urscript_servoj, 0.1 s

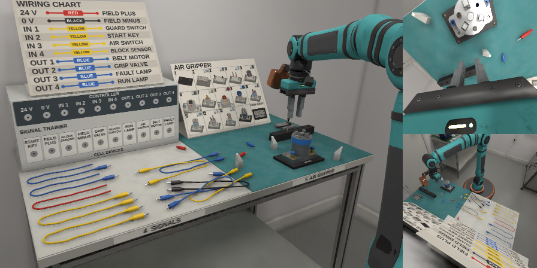R joints 3 2 98 0 80 -12, 676 -29 137, 1 0 -100, -16 99 0, 24. Base. Camera -397 497 485, 92 -17 -35, -17 -98 2
servoj([0.0478, 0.0327, 1.7116, -0.0003, 1.3890, -0.2087])
rq_move(200)
set_base([0.000, 0.000, 0.0000])

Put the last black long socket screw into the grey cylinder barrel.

servoj([0.0738, 0.1563, 1.5737, -0.0019, 1.4044, 0.1058])
